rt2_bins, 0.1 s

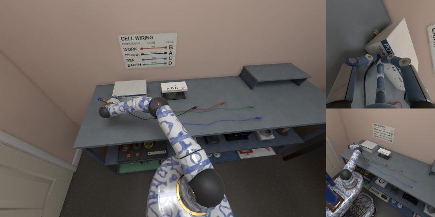R 679 419 62, 85 1 -53, 27 -87 41, 15, tips 0 -18 146, 8 4 142, -17 10 146. Base. Camera 17 143 726, 64 -7 -77, -11 -99 0

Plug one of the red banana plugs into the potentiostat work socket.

0 120 119 138 127 128 135 212 128 128 128 129 129 128 128 128 128 128 128 128
